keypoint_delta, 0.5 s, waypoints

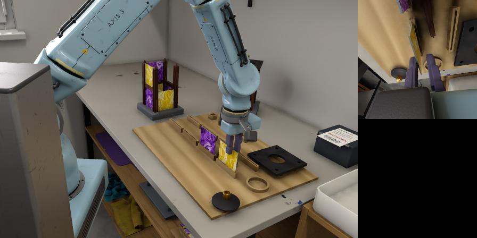R 155 419 727, 0 100 0, 88 0 48, 16. Base. Camera 504, 1 42 91, 100 -3 0

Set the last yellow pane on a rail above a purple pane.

R500498500514500508486500492 B500500500
